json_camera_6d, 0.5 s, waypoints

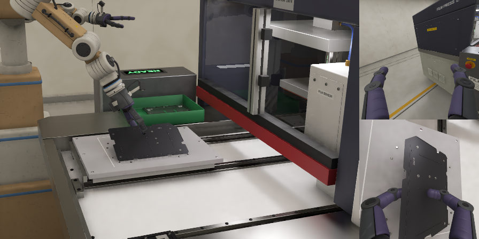R -108 43 1515, 51 84 18, 32 1 -95, 30, tips 0 -25 130, 0 22 130. L -249 -459 2396, 96 16 -22, -27 42 -87, 126, tips 0 75 146, 0 -74 147. Camera 1340, 1 -95 -30
{"right": {"position": [-0.108, 0.043, 1.515], "rotation": [0.797, -0.543, 0.265, 0.323, 0.012, -0.946], "gripper": 0.030, "thumb": [0.000, -0.025, 0.130], "index": [0.000, 0.022, 0.130]}, "left": {"position": [-0.249, -0.459, 2.396], "rotation": [0.049, -0.895, -0.443, -0.268, 0.415, -0.869], "gripper": 0.126, "thumb": [0.000, 0.075, 0.146], "index": [0.000, -0.074, 0.147]}}

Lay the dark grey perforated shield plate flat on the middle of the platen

{"right": {"position": [-0.111, 0.065, 1.529], "rotation": [0.813, -0.538, 0.224, 0.330, 0.107, -0.938], "gripper": 0.051, "thumb": [0.000, -0.035, 0.133], "index": [0.000, 0.035, 0.134]}, "left": {"position": [-0.249, -0.459, 2.396], "rotation": [0.048, -0.896, -0.442, -0.267, 0.415, -0.870], "gripper": 0.126, "thumb": [0.000, 0.075, 0.146], "index": [0.000, -0.074, 0.147]}}
